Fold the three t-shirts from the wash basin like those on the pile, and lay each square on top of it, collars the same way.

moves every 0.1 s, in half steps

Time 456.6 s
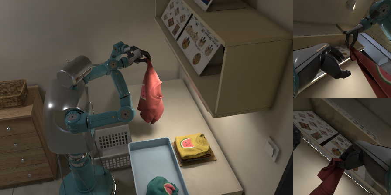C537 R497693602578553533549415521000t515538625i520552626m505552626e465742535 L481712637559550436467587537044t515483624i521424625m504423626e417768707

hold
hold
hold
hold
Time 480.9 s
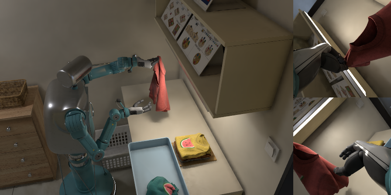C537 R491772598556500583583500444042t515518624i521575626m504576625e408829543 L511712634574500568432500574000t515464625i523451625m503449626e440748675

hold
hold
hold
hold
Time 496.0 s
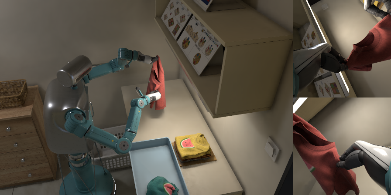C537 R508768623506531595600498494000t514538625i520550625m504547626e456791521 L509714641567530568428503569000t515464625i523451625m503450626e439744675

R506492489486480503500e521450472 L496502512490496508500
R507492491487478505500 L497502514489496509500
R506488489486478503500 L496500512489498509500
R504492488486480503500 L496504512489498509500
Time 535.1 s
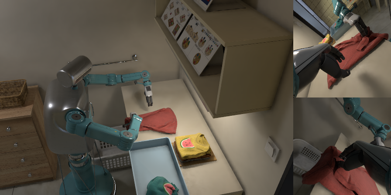C537 R465838624496595530488470595000t516542623i522557625m504556624e462778519 L495824663502599490474510596039t515480624i521426625m504426625e421788695

R500492506t499496500i499501499m500503500
R500490506t499485501i499509500m500510500
R500486504t499490502i500504501m500504501
R501480502t499487502i500508501m500507501
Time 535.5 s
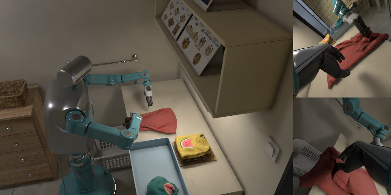C537 R466836625496595530488470595012t515535623i521561625m504562624e462777520 L495824663502599490474510596039t515480624i521426625m504426625e421788695

R502474499t500495500i500503500
R505468496498498501500t500492500i500508500m500508500
R510466492t500499500i500501500m500501500
R514468486496500501500t500495500i500506500m500505500
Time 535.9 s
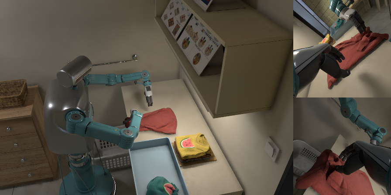C537 R467829624496596529488470595029t515525624i521569626m504569625e463774519 L495824663502599490474510596039t515480624i521426625m504426625e421788695

R517472482496500500500t500495500i500506500m500505500
R520478479496502500500m500506500
R523488476494504500500t500498500i500501500m500502500
R526490474494504500500t500498500i500501500m500502500
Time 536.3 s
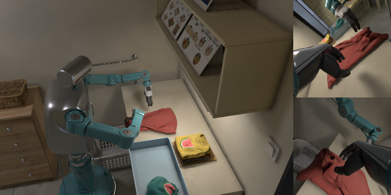C537 R471825620496596526489474596038t515521624i521574626m504574625e463771516 L495824663502599490474510596039t515480624i521426625m504426625e421788695

R526492474493504499500e499482487
R527492476
R525494477496504500500i500501500
R526494474494504500500
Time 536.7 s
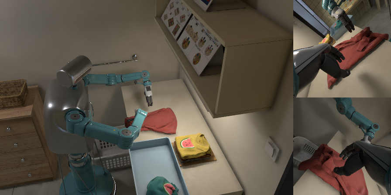C537 R475823615498597523491477597040t515519624i521574626m504575625e463768513 L495824664502599490474510596039t515480624i521426625m504426625e421787695

R527492472493504499500
R527494472493504499500
R528496474494504500500t500499500i500501500m500501500
R532500477496504500500
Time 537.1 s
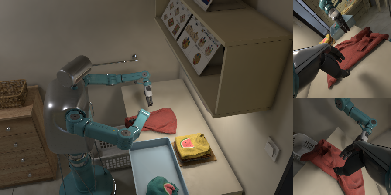C537 R482822608498598518494482598041t515519624i521575626m504575625e462767510 L495824663502599490474510596039t515480624i521426625m504426625e421788695

R532502478496506500500
R534504478496506500500
R536506477496506500500t501499500e501496497
R538508476496506501500
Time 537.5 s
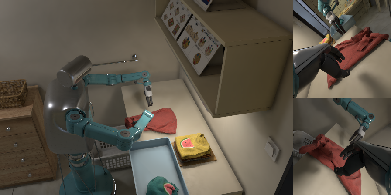C537 R489823603499599515498485599042t515519624i521576626m504576625e462766509 L495824663502599490474510596039t515480624i521426625m504426625e421788695

R537508479496506500500
R534506478496506500500
R534508478496506500500t500499500
R534508478496506500500
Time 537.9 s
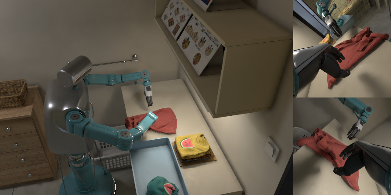C537 R497824599500599512503488599043t515518624i521576626m504576625e462767509 L495824663502599490474510596039t515480624i521426625m504426625e421788695

R529508482497504499500
R517504489
hold
hold
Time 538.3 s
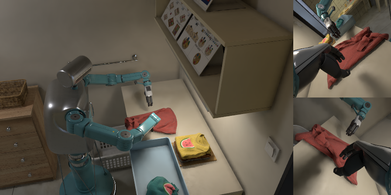C537 R500825596500599511504489599043t515517624i521576626m504576625e462768509 L495824663502599490474510596039t515480624i521426625m504426625e421788695

hold
B502500500
B511500500
B526500500
B541500500
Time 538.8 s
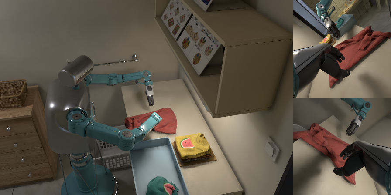C537 R505825597501599511504489599043t515517624i521576626m504576625e467767510 L499823664503599490474510596039t515480624i521426625m504426625e426788696

B551500499
B554500499
B551500500
B542500500
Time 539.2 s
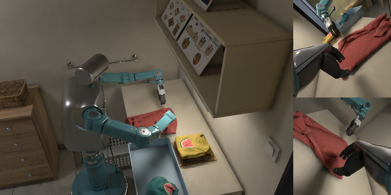C537 R528825601500599511504489599043t515517624i521576626m504576625e489768514 L522824669502599490474510596039t515480624i521426625m504426625e449788700

B528500500
B512500500
hold
hold
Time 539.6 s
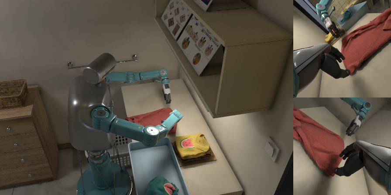C537 R536825602500599511504489599043t515517624i521576626m504576625e497768516 L530824670502599490474510596039t515480624i521426625m504426625e456788701

hold
hold
hold
hold
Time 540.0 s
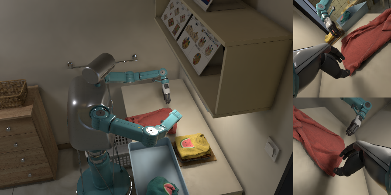C537 R535825602500599511504489599043t515517624i521576626m504576625e496768516 L529824670502599490474510596039t515480624i521426625m504426625e456788701

R497514499 L499516498
R496530500t500501500 L499532498
R496538500498500501500 L499540498
R494536500 L500538500502500499500
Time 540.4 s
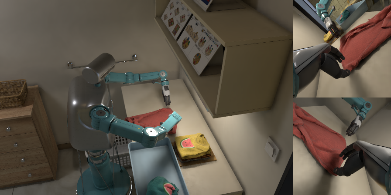C537 R535829602500599511504489599043t515518624i521576626m504576625e496770516 L529828670502599490474510596039t515480624i521426625m504426625e456790700

R494536500497500499500 L497540499
R495538498 L497540497
R495538498 L497540497
R495536498498502501500 L497536499502500499500
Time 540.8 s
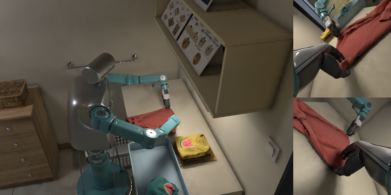C537 R533838602500600509504491599043t515518624i521576626m504576625e495774517 L529838669502600491474509596039t515480624i521426625m504426625e455793699

R497522497 L499522498
R499508498
hold
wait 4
R498500501
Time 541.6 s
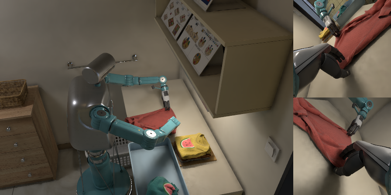C537 R533841602500600508505492600043t515518624i521576626m504576625e495775517 L529840669503600492474509596039t515480624i521426625m504426625e454794698

hold
hold
hold
L500502500
R500504500 L500504500
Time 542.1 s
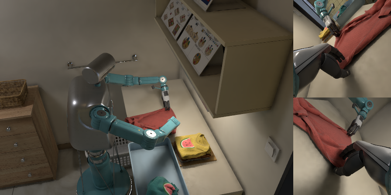C537 R533841602500600508505492600043t515518624i521576626m504576625e495775517 L529840669503600492474509596039t515480624i521426625m504426625e454794698

R500506500 L500504500
R501506502 L500504500
L500506500
R500506500 L500506500
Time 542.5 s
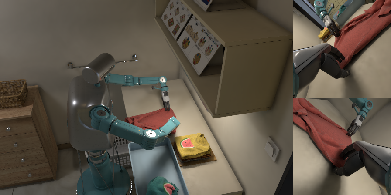C537 R533841602500600508505492600043t516518624i521576626m504576625e495776518 L529841669503600492474509596039t515480624i521426625m504426625e454794698

Ri500499500 L500506500t500499500i500501500
Rt500506499i500495499m500498499 L500506500t501494499i500504499m500502499
Rt500513498i500491498m500495499 Lt501487498i500508499m500504499
Rt501518497i499489498m500494499 Lt501482497i500510498m500506499
Rt501516497i499491498m500494499 Lt501485497i500509498m500505499
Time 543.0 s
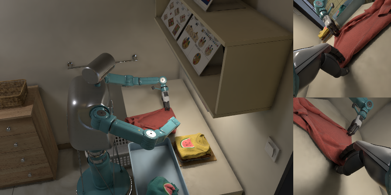C537 R533842602500600508505492600027t516528623i521568624m504572625e495776518 L529842669503600492474509596024t516470623i521433624m504429624e454794698

Rt500508498i500495499m500495499 Lt499508502i500495501m500499501
Rt499500500i500498500m500497500 L500502500
R500502500t499496502i500501502
R501504502t499495502 L501506502t499511502
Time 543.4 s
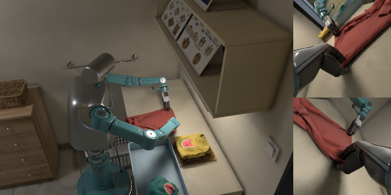C537 R533842602500600508505492600016t516534622i521563624m504568624e495776518 L529842669503600491474509596027t515471623i521429625m504429625e455794698

R501504502t500496502i500502501 L499508503t500510501
R500506500i501501500m500499500 L499508503t499511501
Rt499496501m500499501 Lt499511501
L500506504t500504501
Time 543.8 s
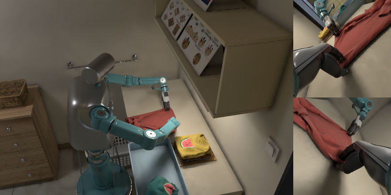C537 R533842602500600509505491599018t516533623i521564625m504567624e495776518 L529842668503600491474509596032t515475624i521428625m504429625e455794698

Rt499494502i500502501m500501501 Lt500497500i500503500m500502500
Rt499492502i500504501m500502500 Lt501490499i500507499m500504499
Ri500505500m500503500 Lt501485497i500510498m500505499
R501506497t499491501i500503500 Lt501485497i500509498m500505499
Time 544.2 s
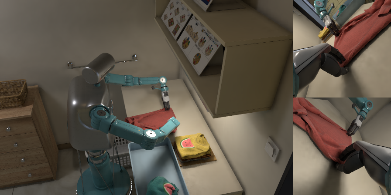C537 R533842602500600509505491599021t516532623i521567625m504568625e495776518 L529842669503600492474509596020t516468623i521435624m504432625e455794698

Rt499490501 Lt499508502i500497501m500499501
Rt499496501 Lt499510503i500495502m500498501
Rt500504500i500496500m500498500 L500502500t499504502i500498501m500500501
R499506498t501511498i499492498m500495499 L501506502t499506501i500500501
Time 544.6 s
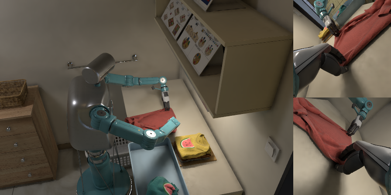C537 R533842602500600508505492599024t516529623i521568625m504569625e495776518 L529842669503600491474509596019t516467623i521433625m504432625e455794698

Rt501515496i499490497m500494498 Lt499506501i500501500
Rt501514496i500492497m500495498 Lt499503501i500503500m500504500
Ri500495499 Lt500499500i500502499m500501499
Rm500498500 L499506503t500493499i500506499m500502499
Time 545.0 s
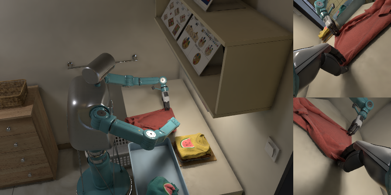C537 R533842602500600508505492600004t517543620i521559623m504564623e495776518 L529842669503600491474509596017t516467623i521436625m504435625e455794698

R502504499t500503499i500497500m500498500 Lt501487496i500509497m500504498
Rm500498500 Lt501487496
R500504500t500502500 Lt500493498i500504499
Rt500500501i500499500m500499501 Lt499503502i500498501m500499501
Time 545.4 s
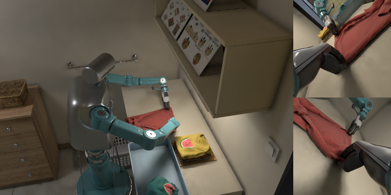C537 R533842602500600509505491599002t516543620i521559623m504562623e495776518 L529842669503600492474509596002t517457621i521443623m504439624e455794698

R500506500t499497502i500501501m500500501 Lt499504502
Rt499496502 L500504500t499505502i500498501m500499501
Rt499496502i500502501 Li500498501
Rt499496501i500503501m500501501 Lt500504501i500498501
Rt499495501
Rt500499501i500500501m500500501 Lt500501500i499500500m500501500
R500506500t500503500i500498500m500498500 Lt500496499i500503499m500502500
Rt501507498i500495499m500497500 Lt501492497i500506498m500504499
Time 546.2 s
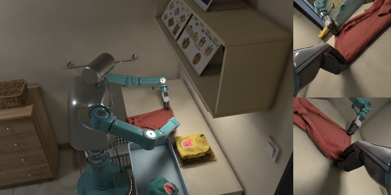C537 R533842602500600509505491599005t516540622i521559624m504561624e495776518 L529842669503600491474509596006t516460622i521441624m504438624e455794698

R499506498t500506498 Lm500503499
Rt501509497i500494498m500496499 Lt501492497i500506498m500503499
Rt501510497i499493498
Rm500496499 Li499506498
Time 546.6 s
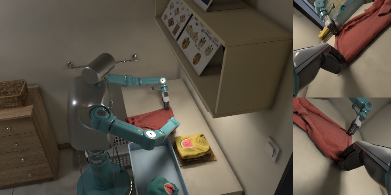C537 R533842602500600509505491599000t516543623i521558624m504558624e495776518 L529842669503600491474509596000t516457621i521443624m504442623e455794698

Rt501510496i499492497 L500506500t501492498m500502500
R502506499t501511496i500491497m501496499 Lt501492497i499507498
L501506502
Lt501492497i500508498
Rm500497499
L501504502m500502499
Lt501491496i499508497
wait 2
Lt501490497
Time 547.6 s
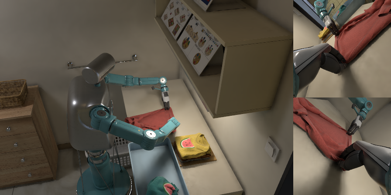C537 R533842602500600509505491599000t516543623i521558625m504557624e495776518 L529842669503600491474509596000t516457622i521443624m504444623e455794698

R504502499500498500500 L501502502
R514494498500494500500 L501494502
R524486501502490499500 L503488501498498501500i500509497m500502500
R525478503502490499500m500497499 L504482500
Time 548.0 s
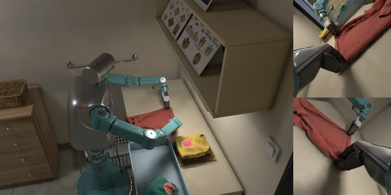C537 R536840602500600510500490600000t516543623i521558625m504557624e495777519 L529841669503600491474510596000t516456622i521442625m504444624e455794698

R519478505502490499500 L504482499t501490496
R516478508504492500500 L502482495497500499500i499510497m500502499
R512478513504494500500i499490497 L503484492496500500500
R510478513504494500500 L503486492496500500500
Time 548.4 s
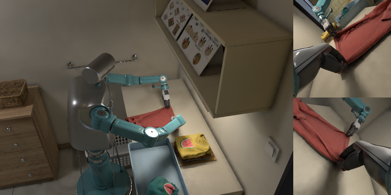C537 R539836604499599512496488599000t516543623i521558625m504556624e496777523 L530837668503599489473511596000t516456622i521443625m504445623e455793698

R510480513504494500500 L505486491495500498500m501502499
R510480515504494500500t501512495 L505486491495500498500i500510496
R507480519504494500500m500497499 L504488490495500498500
R505484524506496500500 L503490486495500498500
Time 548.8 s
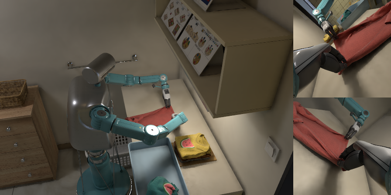C537 R541831608498599516491484598000t516543623i521557625m504556624e497776527 L531834666504599485474516595000t516456623i522443625m505445623e455793698

R502488527506498500500 L502494484493500499500
R500488532506496500500 L504496483494500500500
R499490530506496500500 L505500485494500500500
R499492530507496501500 L505498485495500498500
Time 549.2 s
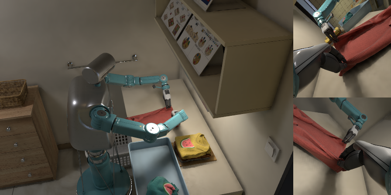C537 R541829613498598520488480597000t516543623i521558625m504556624e498777532 L531833663504598481474519595000t516456623i522443625m505445623e456793696

R499496529507498501500 L502500484495500498500
R495502530507500501500 L502502484493500499500
R494508528506500500500e499504520 L502506484493500499500
R495512530506500500500 L502508484493500499500
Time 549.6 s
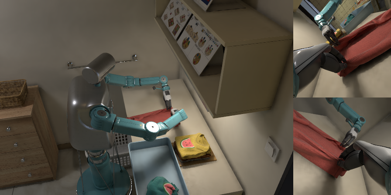C537 R540829620497597525487475596000t516543623i521558625m504556624e498778536 L532834659506597476474525593000t516456623i522443625m505445623e456795695

R497514529506500500500 L503510486495500498500
R492518529507500501500 L503512486495500498500
R495520526507500501500 L504512488495500498500
R496524523506500500500 L502514488493500499500
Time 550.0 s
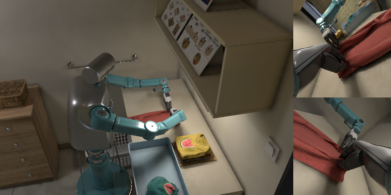C537 R539833626496596529488471595000t516543623i521558625m504556624e497781541 L533836656507596473474528592000t516456623i522443625m505445623e456796693

R497528520506500500500 L502516488493500499500
R497532519507500501500 L502518488492500497500
R497526514 L503516490
R497516508503502501500 L500510496497500499500
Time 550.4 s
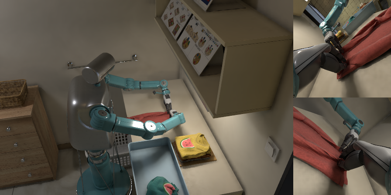C537 R538839630496594533488467593000t516543623i521558625m504556624e495785546 L533840653509594468475533591000t516456623i522443625m505445623e456798691

L499502498
hold
hold
R503498501 L500496500
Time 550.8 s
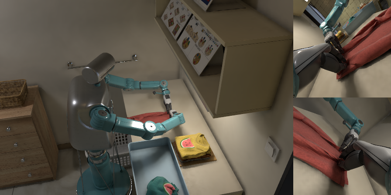C537 R538839630496594534489466593000t516543623i521558625m504556624e495786546 L533840653509594468475534591000t516456623i522443625m505445623e456798691

R503494503t501508497i500492497m500498499 L501490497t501493497i499507497m500501500
R503488503t500496500i500500499m500504500 L501486497t500505500i499499499m499495501
R503484501t499492501i500501500m500504501 L500484500t499509502i499498501m499496502
R500476496t499485501i500508500m500510501 L497474503t499516502i500491501m500490502
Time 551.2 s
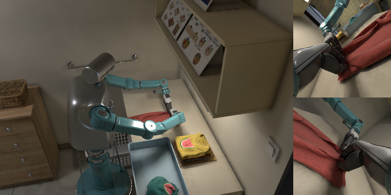C537 R539837631496594534489466593003t516540623i521558625m504558624e495785547 L533837653509594468475533591003t516460623i521443624m504442624e456798691

R496468491t499490502i500505501m500503501 L494466507500498500500t500510502i500495501m500496501
R491462484500506500500t500490501i500508501m500507501e512482444 L487460510500492500500t500510501i500492500m500493500
R483460479500514500500t500497500i500503500m500502500 L479460513498486501500t500501500i500499500m500499500
R475462476500518500500t500493500i500507500m500508500 L471462514497482499500t500506500i500494500m500494500
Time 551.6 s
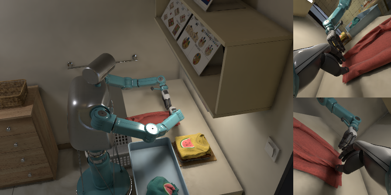C537 R536829627498594533495466594023t515528624i521566625m504566625e497781536 L530828655511594468469534589022t515472625i521435626m504435625e452799697

R471464477502520499500t500499500i500501500m500501500 L466464512497482499500t500501500i500499500m500499500e446510543
R465472477506524498500t500494500i500505500m500506500 L458472508494476496500t500507500i500494500m500494500
R459478480512528497500t500498500i500502500m500502500 L456480503491474493500t500502500i500499500m500499500
R461486483512524497500t500494500i500506500m500506500 L459488499491476493500t500507500i500494500m500494500
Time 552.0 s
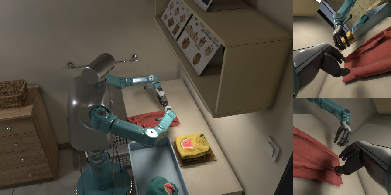C537 R529823623507592538511462592032t515523624i521570625m504571625e496775520 L522823657520592467455538581031t515476625i521430626m504430625e438803706

R469490487510518498500 L467490498491482495500i500495500m500495500
R474496489506516500500e495476472 L474494500493484494500
R470496490507514501500 L474496500494484496500t500501500i500499500m500499500
R462492492511516500500t500498500i500502500m500502500 L466492496493480494500t500502500i500498500m500498500
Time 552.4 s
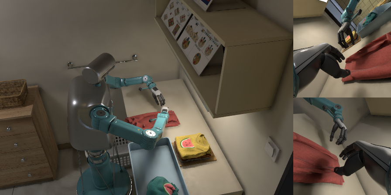C537 R524822621512590541519457588040t515520624i521574625m504574626e495771513 L517821657527590466448543574040t515481625i521426626m504426625e427806709

R459490489512522497500 L461492494491478493500
R459488484511528496500t500497500i500503500m500503500 L454490497491474493500t500503500i500497500m500497500
R459488480513532495500 L449488501490472491500
R456488481515532494500t501496500i500503500m500503500 L445488498487470490500t500504500i500497500m500497500
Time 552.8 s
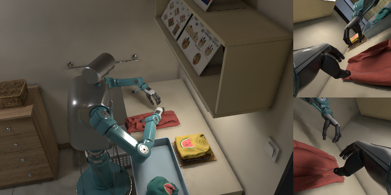C537 R516819618521586546534450579045t515517624i521577626m504577626e483791505 L508819656538586466438551560045t515483625i521423626m504423625e412807713

R452490483515532494500e430582487 L446490494487470490500
R448494484514530492500t500497500i500503500m500503500 L447494491489472489500t500503500i500497500m500497500
R446498485515524490500t500498500 L448500489490476485500
R445504488516520487500t500498500i500502500 L445506488491478482500t500502500i500498500m500498500
